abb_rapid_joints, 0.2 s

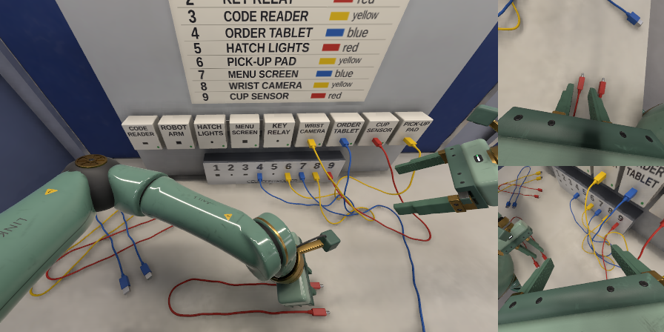R joints -42 79 64 130 132 -79 -5, 392 -323 212, 35 54 -77, 83 -55 0, 108. L joints 87 4 -103 118 78 -67 45, 280 -136 44, -3 -50 -87, -100 7 0, 28. Torso joints 279. Base. Head -3 44. Camera 172 -5 498, 72 -4 -70, -5 -100 0
T_ROB_R: MoveAbsJ [-42.4,78.8,64.1,130.1,132.2,-79.2,-4.6], vmax, fine, tool0;
T_ROB_R: g_MoveTo 107.9;
T_ROB_L: MoveAbsJ [87.3,4.3,-102.7,117.9,77.6,-66.6,44.9], vmax, fine, tool0;
T_ROB_L: g_MoveTo 27.9;
Set_torso [278.8];
Set_base [0.0,0.0,0.0];
Set_head [-3.0,44.1];

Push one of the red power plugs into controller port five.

T_ROB_L: MoveAbsJ [85.3,2.9,-103.7,115.4,75.7,-65.8,44.2], vmax, fine, tool0;
Set_base [0.0,0.2,0.0];
